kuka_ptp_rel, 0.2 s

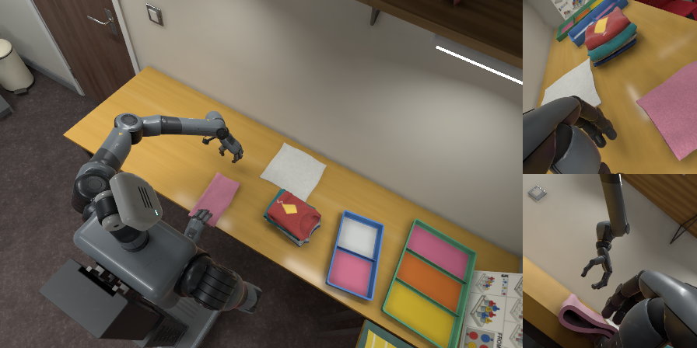R joints 13 23 -95 86 -78 -89 118, 337 44 843, 79 6 -62, 61 5 79, 25, tips 17 29 122, 26 69 124, 6 72 125, -15 70 121. L joints 70 44 -80 74 106 -51 -46, 634 110 910, -2 14 -99, -18 97 14, 43, tips 17 -17 123, 26 -77 125, 6 -77 124, -15 -77 121. Torso joints 738. Base. Camera -24 -319 2115, 48 18 -86, 52 -85 11

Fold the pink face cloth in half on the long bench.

R: GRIP(26.8)
R: SET_thumb({thumb_x 0.1, thumb_y 3.7, thumb_z -0.8})
R: SET_index({index_x -0.3, index_y -2.6, index_z -0.7})
R: SET_middle({middle_x 0.0, middle_y -1.6, middle_z -0.6})
R: SET_ring({ring_x 0.1, ring_y -3.6, ring_z 0.0})
L: GRIP(43.6)
